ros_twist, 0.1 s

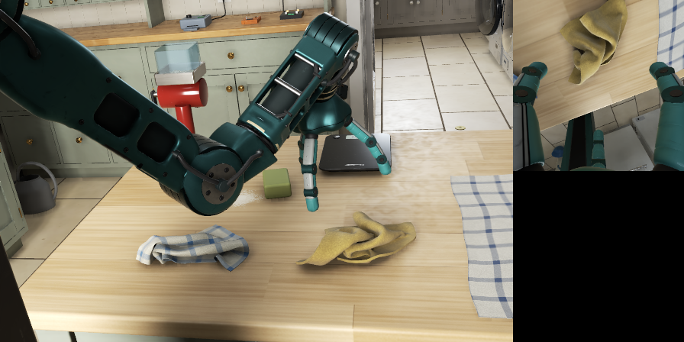R 468 -290 1051, -2 -15 -99, -76 -64 12, 148, tips 0 -84 153, 73 42 153, -73 42 153. Camera -380 -378 1466, 88 23 -41, 20 -97 -11

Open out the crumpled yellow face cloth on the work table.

twist: {linear: {x: -0.035, y: 0.088, z: 0.012}, angular: {x: 0.33, y: -0.11, z: -0.41}}
gripper: {position: 0.148}
thumb: {thumb_x: 0.000, thumb_y: 0.000, thumb_z: 0.000}
index: {index_x: 0.000, index_y: 0.000, index_z: 0.000}
middle: {middle_x: 0.000, middle_y: 0.000, middle_z: 0.000}
